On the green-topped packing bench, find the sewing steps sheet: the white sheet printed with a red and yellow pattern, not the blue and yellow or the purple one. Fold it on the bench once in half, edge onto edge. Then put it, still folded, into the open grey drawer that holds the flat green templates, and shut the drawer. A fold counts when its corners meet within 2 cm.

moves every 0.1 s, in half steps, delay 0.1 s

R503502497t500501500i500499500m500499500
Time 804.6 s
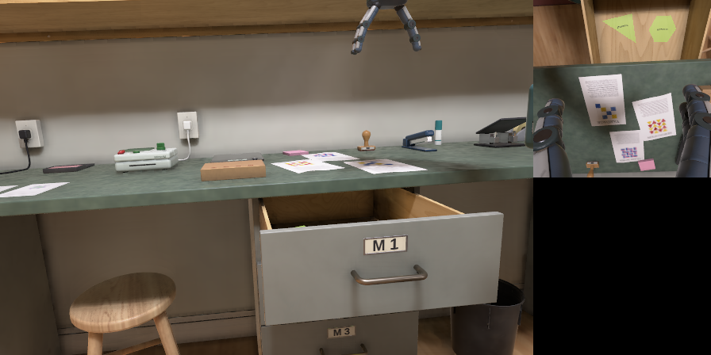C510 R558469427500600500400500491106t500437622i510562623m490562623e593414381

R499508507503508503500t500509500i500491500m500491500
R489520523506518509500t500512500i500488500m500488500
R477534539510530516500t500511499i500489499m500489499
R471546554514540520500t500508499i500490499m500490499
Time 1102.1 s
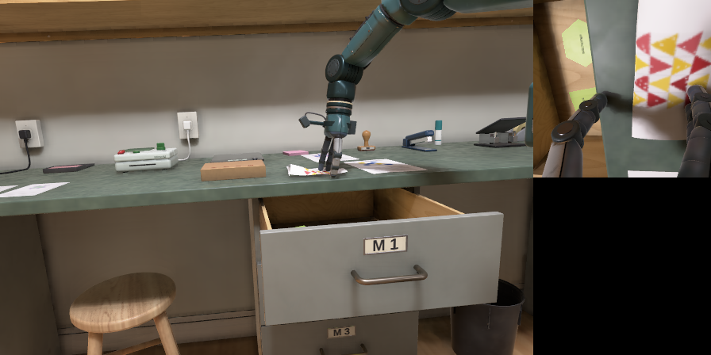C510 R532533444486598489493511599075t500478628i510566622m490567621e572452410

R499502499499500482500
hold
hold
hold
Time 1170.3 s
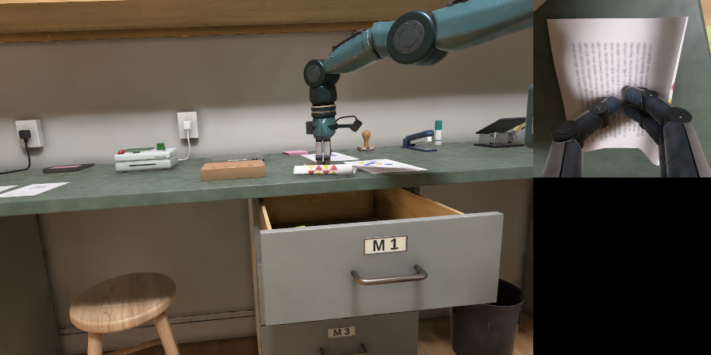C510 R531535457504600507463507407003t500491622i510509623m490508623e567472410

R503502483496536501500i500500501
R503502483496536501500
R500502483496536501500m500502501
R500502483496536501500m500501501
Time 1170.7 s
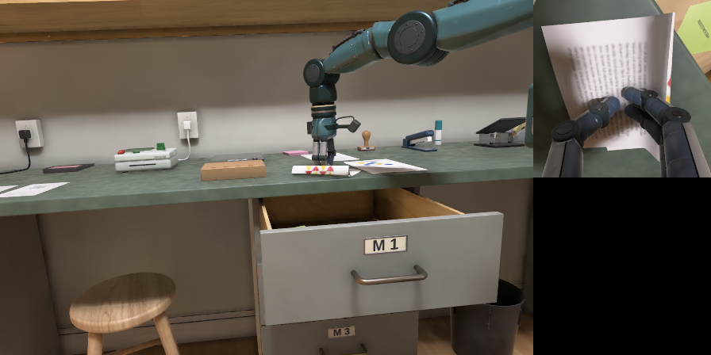C510 R531535454503600502439504421004t500491622i510508623m490509623e568472410

R500502483496536501500
R501502482496534501500
R501502482496534501500
R503502486496536501500
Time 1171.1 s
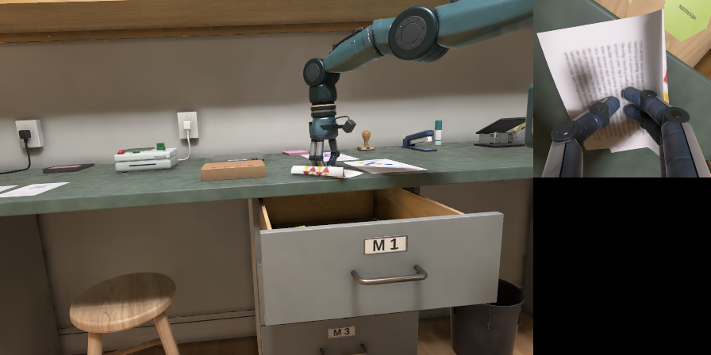C510 R530535450502600498418501443003t500491622i510508623m490508623e569469409

R501502490497536500500i500502500
R501502493499536499500i500501500e499502499
R503502494500536500500
R506502494500536500500
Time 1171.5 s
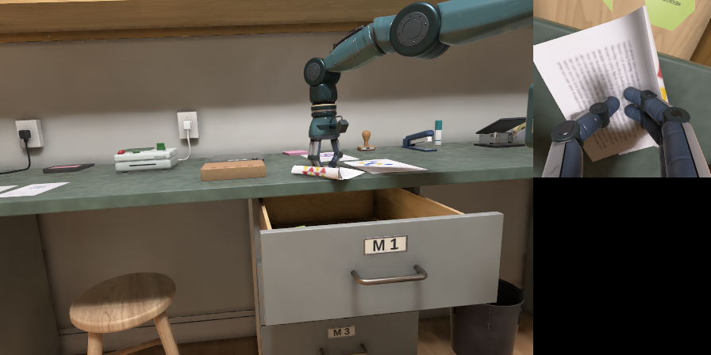C510 R530535448501600496406500465004t500491622i510508623m490508623e569469409

R506502494500536500500
R503502494500536500500m500501500
R504502496500536500500
R504502496500536500500
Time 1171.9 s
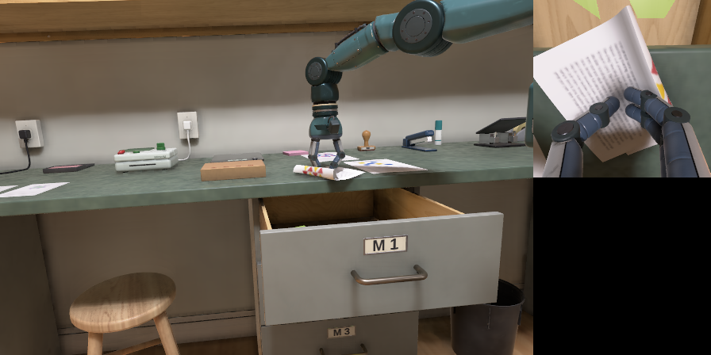C510 R530535448500600496400500492004t500491622i510508623m490509623e570467409

R501502496500536500500
R501502496500536500500i500502500
R503502494500536500500
R503502494500536500500m500499500
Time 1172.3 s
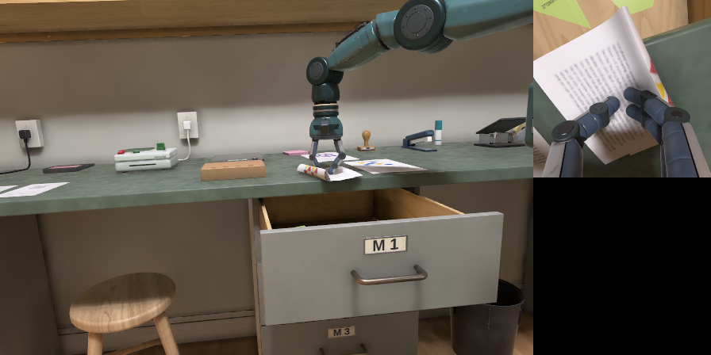C510 R530535447499600496402500520004t500491622i510508623m490510623e570466409

R501502496500536500500i500502501
R501502496500536500500e501496499
R501502496500536500500
R501502496500536500500m500498500
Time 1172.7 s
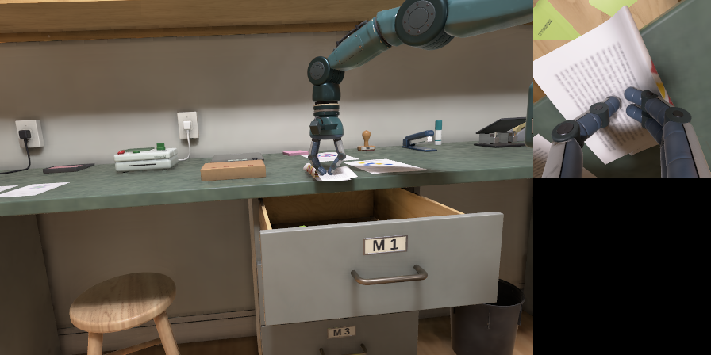C510 R530535447498600496411500546005t500491622i510509623m490510623e571464409

R501502496500536500500
R501502496500536500500
R501502496500536500500
R500502497500536500500m500498500
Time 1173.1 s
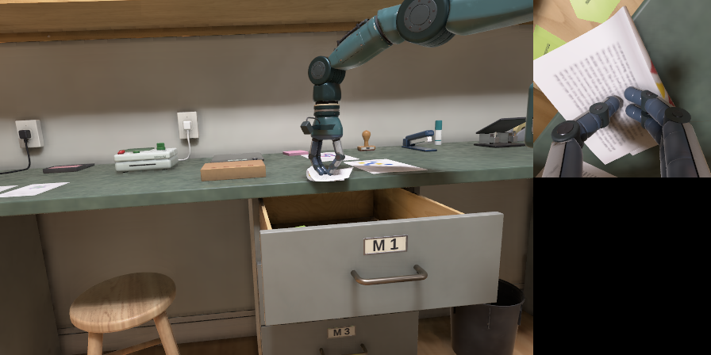C510 R530535446497600497428500569004t500491622i510509623m490509623e571463409

R500502497500536500500
R501502496500536500500
R501502496500536500500e503498497
R500502497500536500500
